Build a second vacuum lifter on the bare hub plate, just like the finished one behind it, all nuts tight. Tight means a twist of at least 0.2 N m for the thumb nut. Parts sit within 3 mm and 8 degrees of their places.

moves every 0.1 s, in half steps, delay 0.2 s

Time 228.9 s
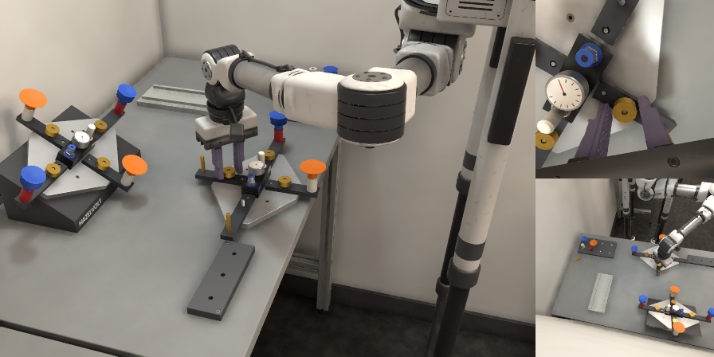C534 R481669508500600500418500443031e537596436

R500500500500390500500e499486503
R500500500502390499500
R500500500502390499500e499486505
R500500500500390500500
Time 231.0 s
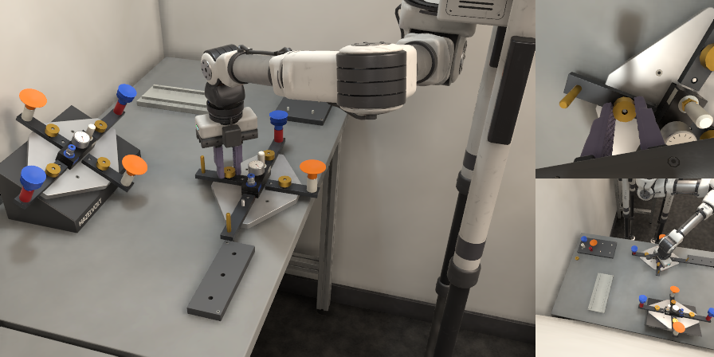C534 R482669508500600500595500532023e536585439

hold
R500500500500546500500e500502500
R500500500500592500500
R500500500500608500500e501516495
R500500500500610500500
R500500500500610500500e501514495
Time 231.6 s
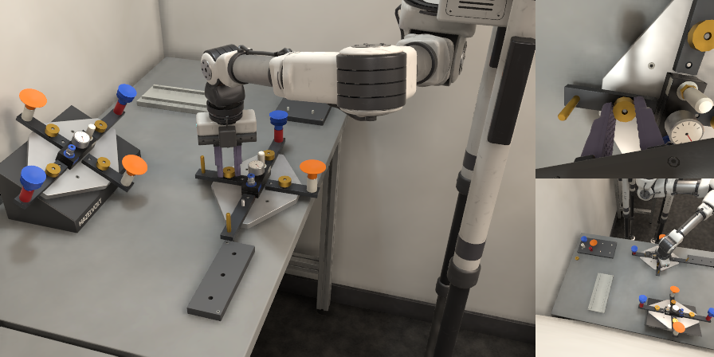C534 R482669508500600500599500490023e536588438

R500500500500610500500
R500500500500610500500e499512498
R500500500500610500500
R500500500502610499500e501512497
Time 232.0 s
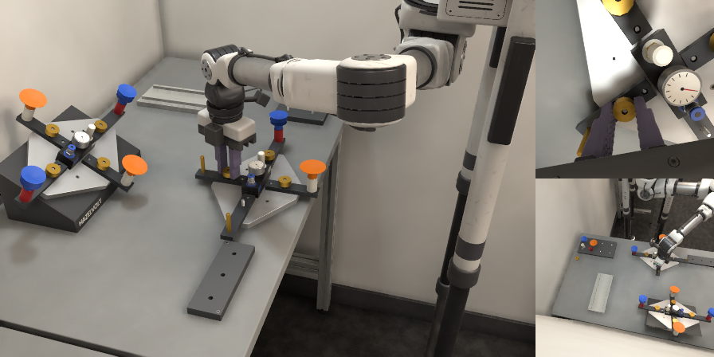C534 R482669508500600500560500420023e537591437

R500500500502610499500
R500500500500610500500e501510497
R500500500500610500500
R500500500500612500500e501510497
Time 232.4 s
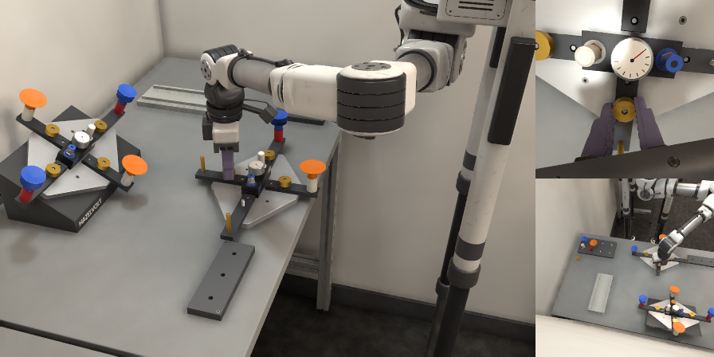C534 R481669508500600500493500400023e537593437

R500500500500612500500
R500500500500610500500e501508497
R500500500502610499500
R500500500502610499500e502508496
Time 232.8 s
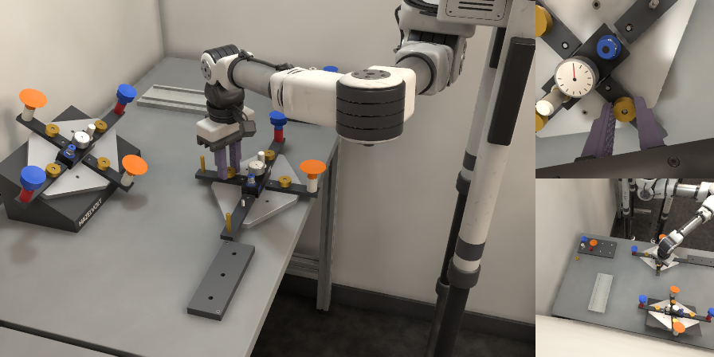C534 R482669508500600500416500446023e536596436

R500500500502610499500
R500500500500610500500e500502500
R500500500500610500500
R500500500500610500500e502508496
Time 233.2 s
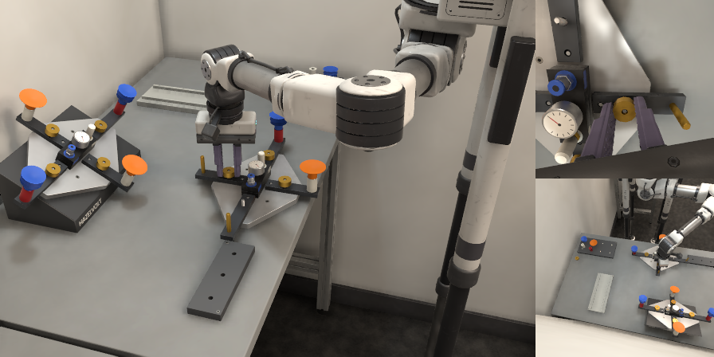C534 R482669508500600500401500515023e537598436

R499500498502610499500
R500500500502610499500e500504500
R500500500500610500500
R500500500501610502500e503504498
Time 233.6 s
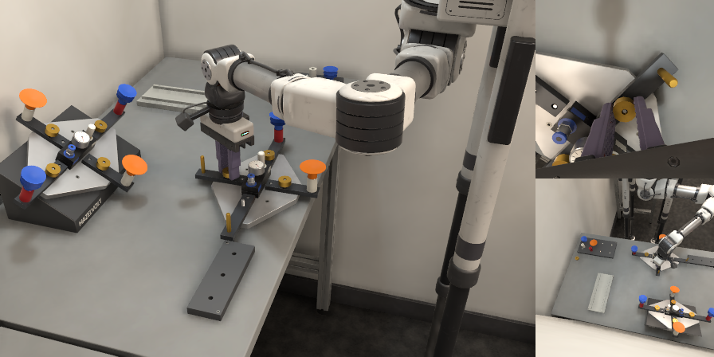C534 R482669508500600500444500583023e537599436

R500500500501610502500
R500500500500610500500e502506496
R500500500500602500510
R500500500502566499509
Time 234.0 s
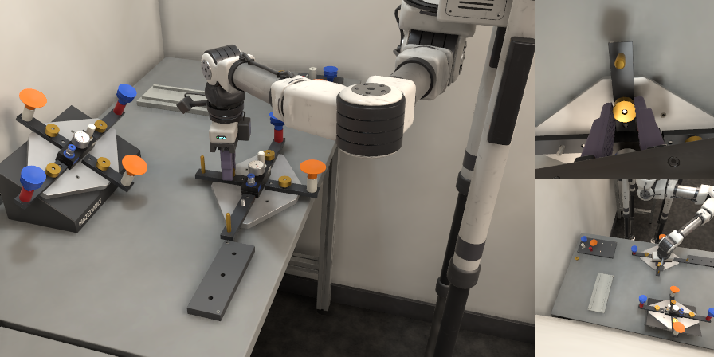C534 R482669508500600500532500595023e537601436

hold
hold
R500500500500500500500
hold
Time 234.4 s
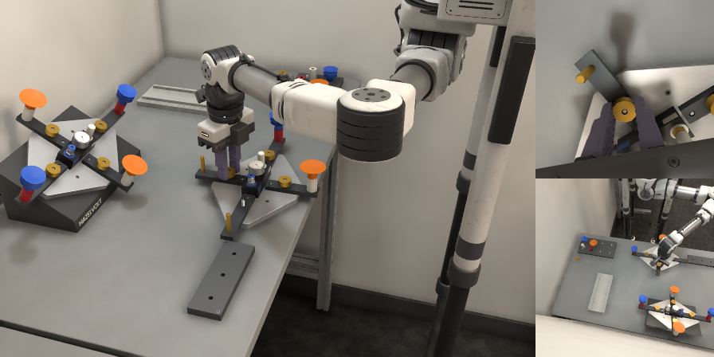C534 R482669508500600500566500575033e537602435

hold
hold
R500500500500454500500e502494499
R500500500500408500500
R500500500500392500500e499488503
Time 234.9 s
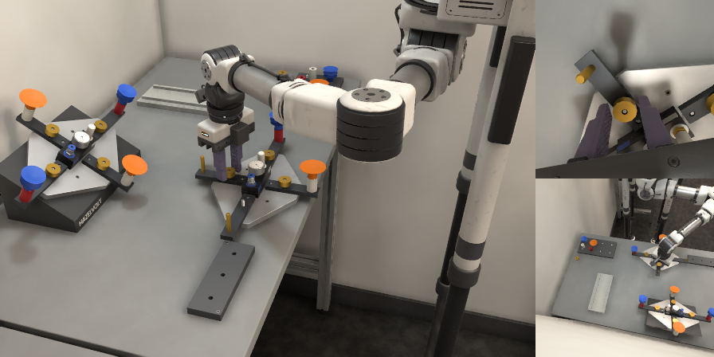C534 R482669508500600500563500578032e537602435

R500500500500392500500
R500500500500392500500
R500500500500392500500e500496500
R500500500500390500500
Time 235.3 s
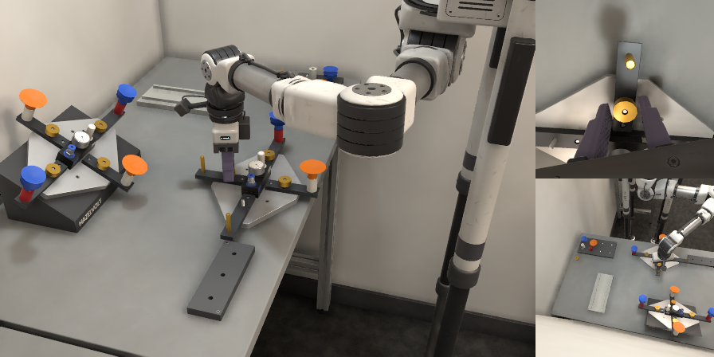C534 R482669508500600500488500599032e537600436

R500500500500390500500e499488503
R500500500499392498500
R500500500499392498500e496488505
R500500500500390500500
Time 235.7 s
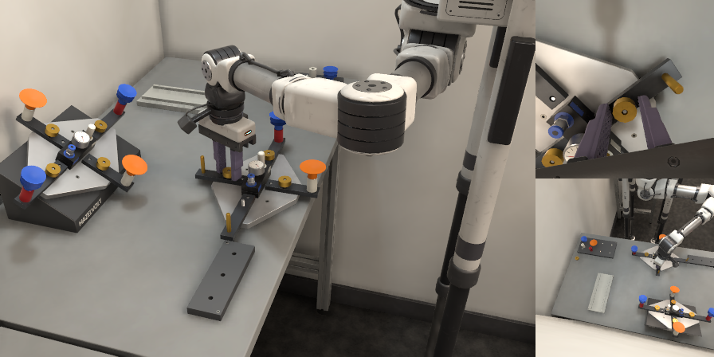C534 R482669508500600500414500551032e537598436

R500500500500390500500
R500500500500392500500e498492504
R500500500500392500500
R500500500500392500500e499488503
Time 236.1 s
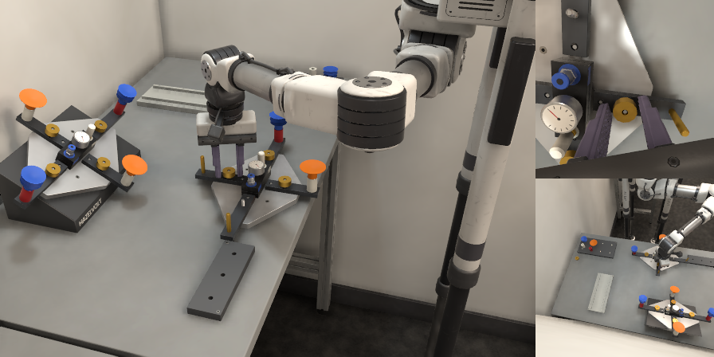C534 R482669508500600500402500482032e537597436

R500500500500390500500
R500500500499390498500e496488505
R500500500499398498500
R500500500500436500500
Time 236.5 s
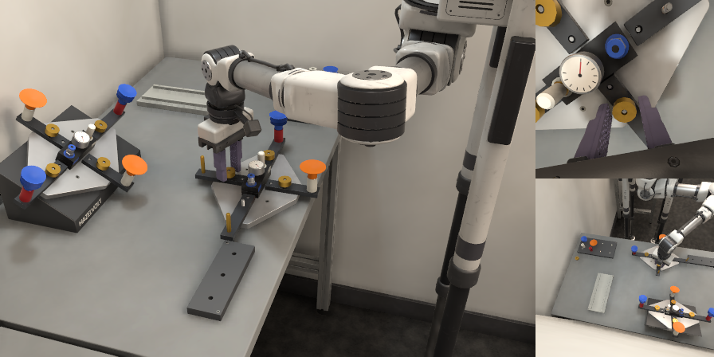C534 R482669508500600500445500416032e537595436

R500500500
hold
R500500500500500500468
hold
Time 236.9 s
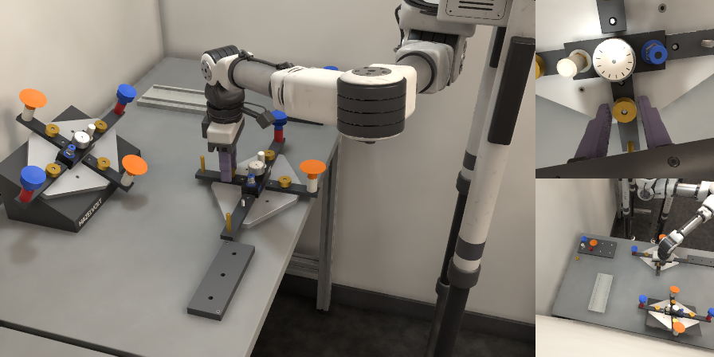C534 R481669508500600500481500402032e537594437

hold
hold
hold
hold
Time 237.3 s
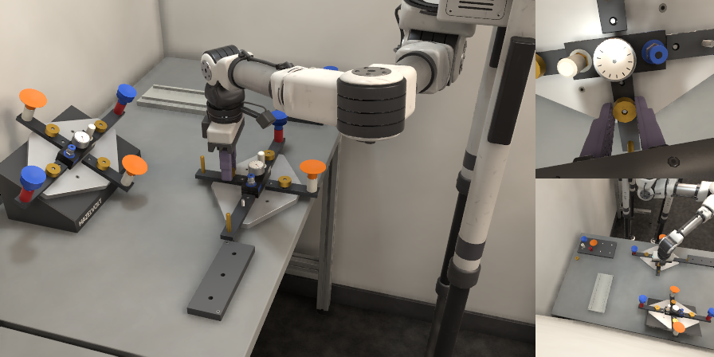C534 R482669508500600500481500402024e537594437

R500500500500540500500e500498500
R500500500500578500500
R500500500500592500500
R500500500500594500500e498506501
R500500500500594500500
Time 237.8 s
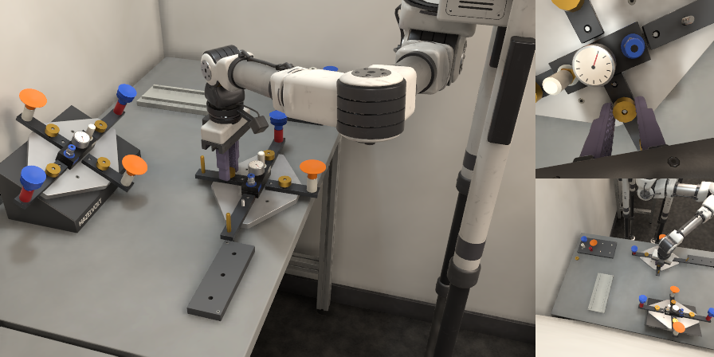C534 R482669508500600500440500420024e537595436

R500500500500594500500e502506496
R500500500500594500500
R500500500500594500500e502506496
R500500500500594500500
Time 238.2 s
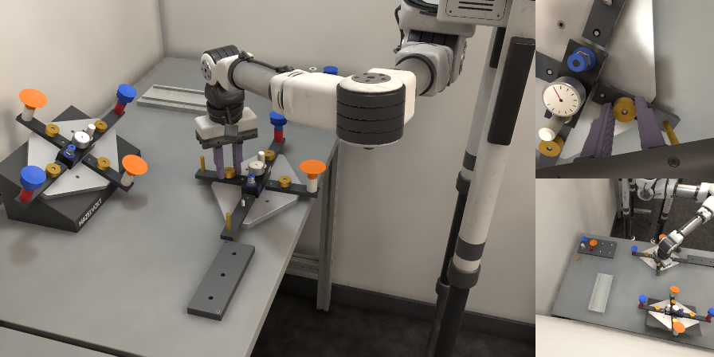C534 R482669508500600500405500470024e537596436

R500500500500594500500e502506496
R500500500500594500500
R500500500500592500500e500502500
R500500500502584499500
